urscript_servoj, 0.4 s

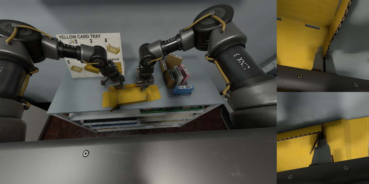R joints 99 4 -122 97 -58 5 -5, 487 -63 23, 0 0 -100, 12 -99 0, 0. L joints 96 19 -120 101 -45 1 87, 511 85 21, 4 -28 -96, 99 12 1, 2. Torso joints 738. Base. Head -3 58. Camera 117 -4 579, 53 -3 -85, -5 -100 0
servoj([1.7263, 0.0756, -2.1206, 1.6996, -1.0200, 0.0896, -0.0901]) # right
rq_move(255) # right
servoj([1.6763, 0.3359, -2.0998, 1.7666, -0.7823, 0.0143, 1.5258]) # left
rq_move(250) # left
set_torso([0.738])
set_base([0.000, 0.000, 0.0000])
set_head([-0.0520, 1.0137])

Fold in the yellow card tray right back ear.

servoj([1.7240, 0.0116, -2.1274, 1.6163, -1.0108, 0.1324, -0.0982]) # right
servoj([1.6603, 0.3287, -2.1066, 1.7506, -0.7775, 0.0104, 1.5201]) # left
rq_move(254) # left
